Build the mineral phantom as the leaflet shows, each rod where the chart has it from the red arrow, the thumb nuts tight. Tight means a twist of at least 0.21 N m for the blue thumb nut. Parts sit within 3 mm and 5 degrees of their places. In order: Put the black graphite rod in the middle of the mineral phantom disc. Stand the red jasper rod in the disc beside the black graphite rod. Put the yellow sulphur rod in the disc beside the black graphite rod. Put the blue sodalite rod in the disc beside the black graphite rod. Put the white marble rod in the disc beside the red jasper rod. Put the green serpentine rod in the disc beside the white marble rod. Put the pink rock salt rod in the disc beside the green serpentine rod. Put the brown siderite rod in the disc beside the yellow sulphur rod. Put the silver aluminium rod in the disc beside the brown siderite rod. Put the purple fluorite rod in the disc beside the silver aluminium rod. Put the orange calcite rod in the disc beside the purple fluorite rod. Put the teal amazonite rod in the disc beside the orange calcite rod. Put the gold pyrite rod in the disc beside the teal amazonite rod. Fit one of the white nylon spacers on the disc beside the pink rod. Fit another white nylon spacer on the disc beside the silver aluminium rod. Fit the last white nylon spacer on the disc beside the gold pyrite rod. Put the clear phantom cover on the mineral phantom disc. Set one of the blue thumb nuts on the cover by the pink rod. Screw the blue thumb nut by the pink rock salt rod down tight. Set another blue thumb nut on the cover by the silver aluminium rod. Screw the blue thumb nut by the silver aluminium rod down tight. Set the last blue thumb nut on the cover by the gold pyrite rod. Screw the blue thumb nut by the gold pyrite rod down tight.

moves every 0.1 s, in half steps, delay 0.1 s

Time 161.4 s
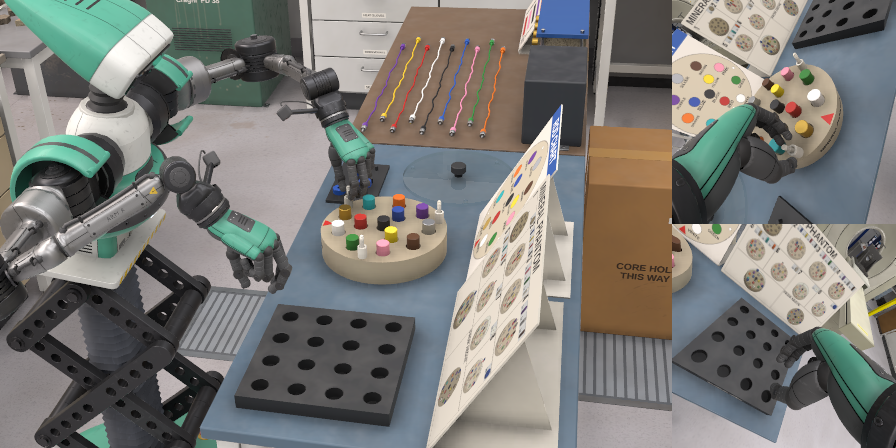C531 R460713564500600500598500480031t515524624i523570625m506570625r490540566l478539559e361695542 L497735679500600500443500582025t514473624i523433625m506434625r490458564l478461559e448701774

L535440527500488500500
L553470543500480500500t500503500i500497500m500497500r500501501
L571490557500474502500i500498500
L583498565500470500500t500504500i500497500m500497500
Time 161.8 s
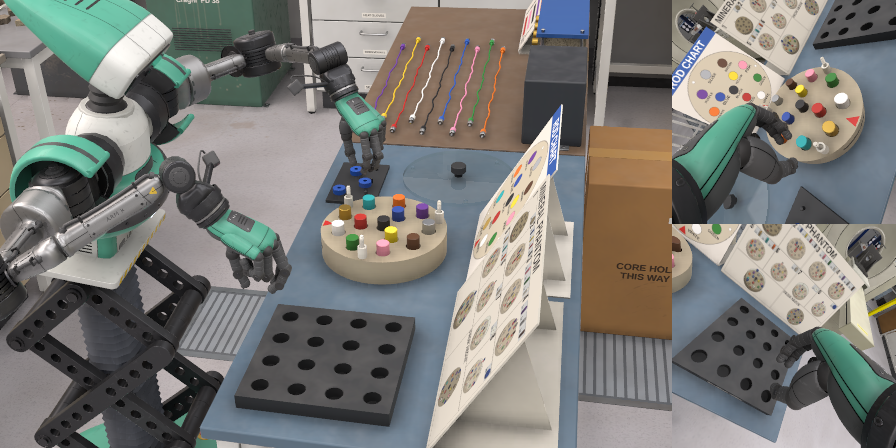C531 R460713564500600500598500480031t515524624i523570625m506570625r490540566l478539559e361695542 L505725685500600500435500576029t515475624i523431625m506431626r490460566l479461560e448698774

L586502568502468500500
L588500570502468500500t500503500i500497500m500497500e503494497
L588498568500470500500t500502500e508492492
L590498569500470498500t500503500i500497500m500497500e510494489
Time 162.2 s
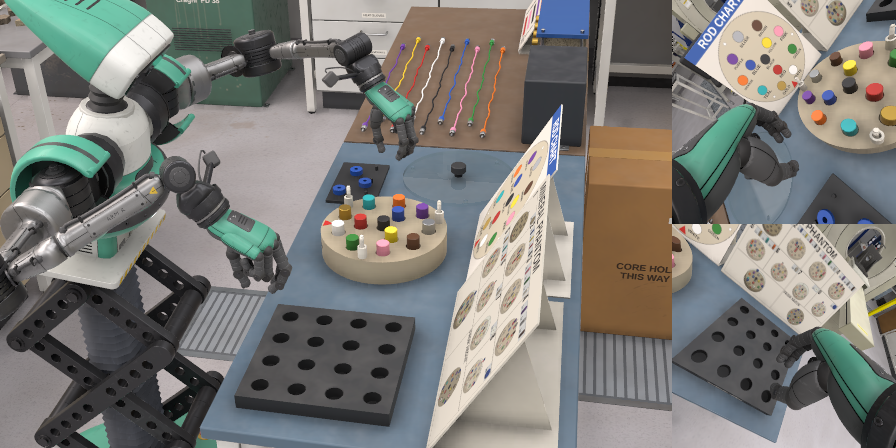C531 R460713564500600500598500480031t515524624i523570625m506570625r490540566l478539559e361695542 L523725698499600500420499561035t515478624i523428625m506428626r490460566l479461560e448698774

L590498569501470498500
L588500568501468498500t500504500i500496500m500497500
L583500563501468498500
L572504555501468498500t500504500i500496500m500496500
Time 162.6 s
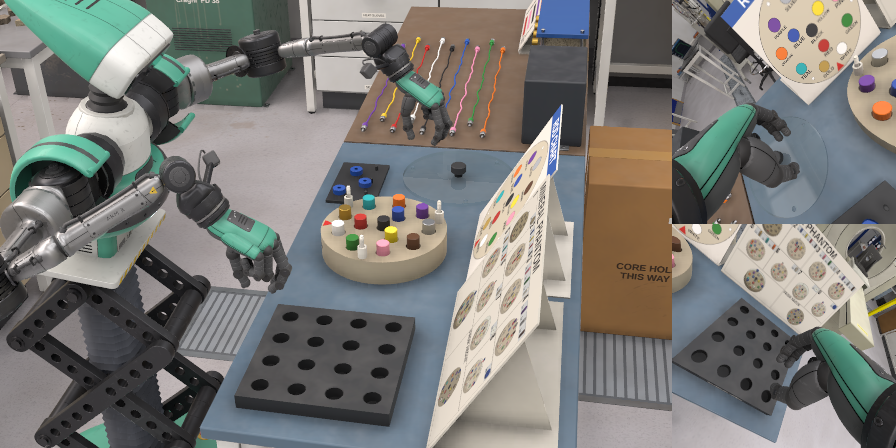C531 R460713564500600500598500480031t515524624i523570625m506570625r490540566l478539559e361695542 L540725712499600500409499542042t515481624i523425625m506425626r490460566l479461560e451697771

L560508547500468500500i500498500
L555524543500474500500
L556550544
L546574540501496498500
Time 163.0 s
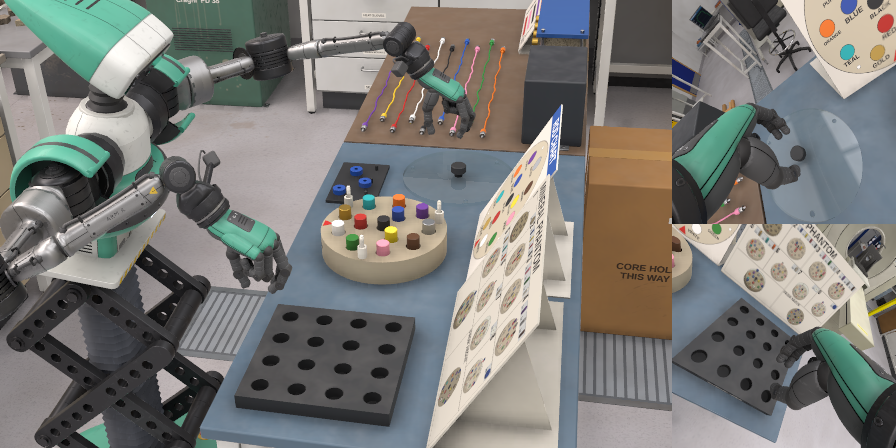C531 R460713564500600500598500480031t515524624i523570625m506570625r490540566l478539559e361695542 L553728722499600499403499524048t515484624i523422625m506421626r490460566l479461560e455697766

L529582526
L512568509e502520500
L504546499e499510502
L501524498
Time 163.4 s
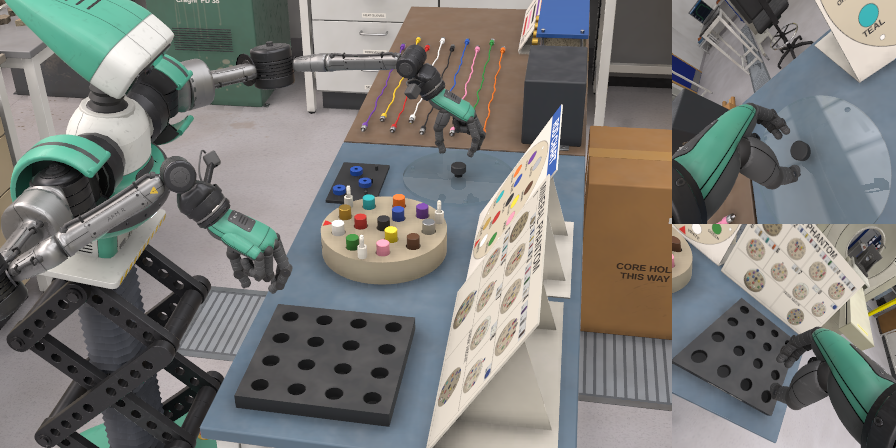C531 R460713564500600500598500480031t515524624i523570625m506570625r490540566l478539559e361695542 L558742726499600500403499524048t515485624i523422625m506421626r490460566l479461560e457702763

hold
hold
hold
L500506498
L501514496t500499500m500501500
